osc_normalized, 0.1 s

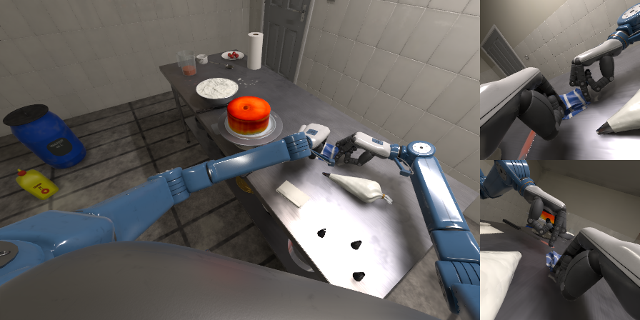R 801 -268 18, 4 61 -79, 39 72 57, 0, tips 30 62 114, 26 59 173, 9 62 105, -14 57 94, -32 55 85. L 786 -181 58, 34 -28 -90, -86 31 -42, 0, tips 30 -63 114, 25 -67 177, 8 -62 105, -14 -57 94, -31 -55 84. Camera 135 16 653, 65 16 -75, 23 -97 0

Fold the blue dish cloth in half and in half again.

[0.000, 0.000, 0.000, 0.000, 0.000, 0.000, 1.00, 0.000, 0.000, 0.000, 0.000, 0.000, 0.000, 0.000, 0.000, 0.000, 0.000, 0.000, 0.000, 0.000, 0.000, 0.000, -0.005, -0.016, -0.048, -0.004, -0.007, 0.023, 1.00, 0.000, 0.000, 0.000, 0.000, 0.000, 0.000, 0.000, 0.000, 0.000, 0.000, 0.000, 0.000, 0.000, 0.000, 0.000]
